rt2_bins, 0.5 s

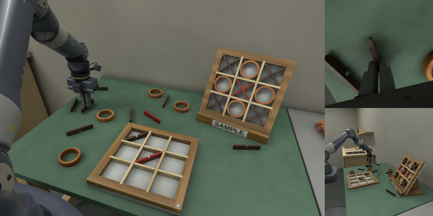R 584 212 22, -1 0 -100, 4 -100 0, 6. Base. Camera -3 -308 506, 78 25 -57, 32 -95 2

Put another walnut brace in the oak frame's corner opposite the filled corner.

0 103 84 165 129 126 108 255 128 128 128
